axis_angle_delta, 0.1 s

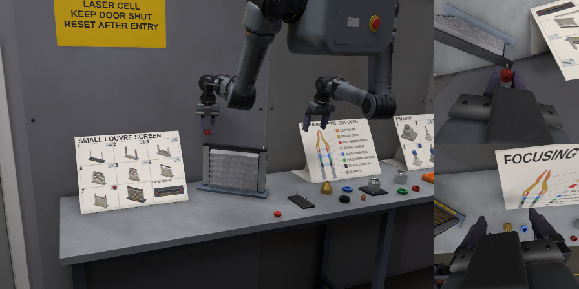R 360 -320 267, 25 -4 -97, -8 -100 2, 94. L 527 153 263, 2 0 -100, 57 82 1, 27. Base. Camera -867 986 643, 82 -52 -26, -53 -85 2

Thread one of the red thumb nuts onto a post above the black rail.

right position: 0.2 0.0 0.1; rotation: -0.08 -1.00 -0.05 0.1
left position: 0.3 -0.1 0.2; rotation: 0.00 0.99 -0.11 1.2; gripper: 1.4
base: 0.0 0.0 0.0
